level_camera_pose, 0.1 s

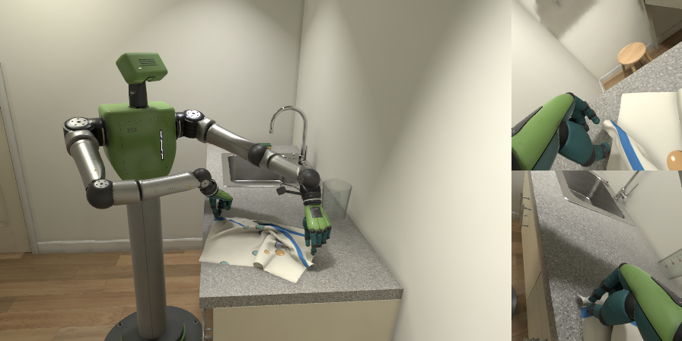R -120 678 1266, 1 100 0, 63 -1 78, 0, tips 16 38 125, 19 51 126, 6 45 63, -10 43 56, -22 42 51. L 205 631 979, 1 100 0, -20 0 98, 21, tips 15 -22 125, 15 -72 125, 6 -44 74, -10 -41 66, -21 -39 59. Camera 701, 2 36 93, 100 -4 0
R470670566501600500563499578000t500500500i500500500m500500500r500500500l500500500 L551658495501600500480500598021t500500500i500500500m500500500r500500500l500500500

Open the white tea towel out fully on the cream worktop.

Rt500515495i500486494l501499501 L553653501500600501476499597020t500500499i499500500r500501500l501500501
